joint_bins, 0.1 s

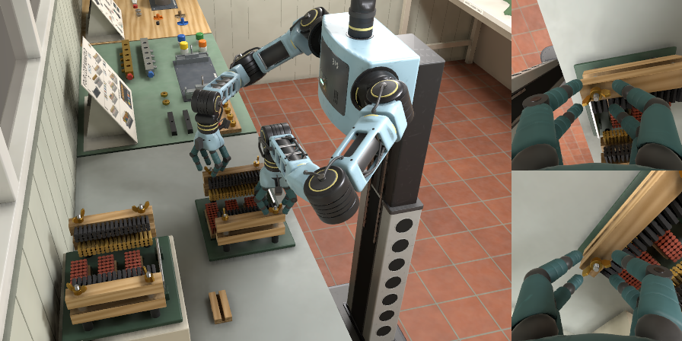R joints 46 31 -60 103 -126 101 109, 438 -110 148, 0 0 -100, -64 77 0, 36, tips 18 -25 131, 19 26 131, -19 25 131, -19 -27 131. L joints 69 46 -97 132 64 -84 -102, 301 111 148, 0 0 -100, 98 -19 0, 36, tips 19 27 131, 19 -26 131, -19 -27 131, -19 25 131. Torso joints 864. Base. Camera 622 1228 1115, -19 -79 -59, -97 24 -1

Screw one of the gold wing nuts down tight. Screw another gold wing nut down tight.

133 131 121 129 131 124 86 80 128 128 128 128 128 128 128 128 128 128 128 128 122 127 133 127 125 125 172 81 128 128 128 128 128 128 128 128 128 128 128 128 128 128 128 128
